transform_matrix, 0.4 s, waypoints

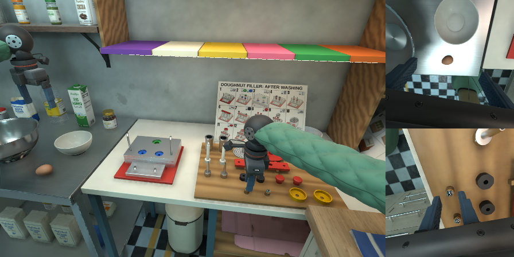R 743 -309 57, 0 0 -100, 98 19 0, 31. L 674 458 270, 0 0 -100, 0 -100 0, 110. Base. Camera 202 -290 551, 83 28 -49, 32 -95 1
right matrix: -0.191 0.982 0.001 0.743 0.982 0.191 0.003 -0.309 0.003 0.002 -1.000 0.057; gripper: 0.031
left matrix: 1.000 0.001 -0.002 0.674 0.001 -1.000 0.000 0.458 -0.002 0.000 -1.000 0.270; gripper: 0.110
base: 0.000 0.000 0.000

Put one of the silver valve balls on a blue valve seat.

right matrix: -0.191 0.982 0.002 0.744 0.982 0.191 0.003 -0.309 0.002 0.003 -1.000 0.036
left matrix: 1.000 0.001 -0.002 0.674 0.001 -1.000 0.001 0.458 -0.002 -0.001 -1.000 0.270
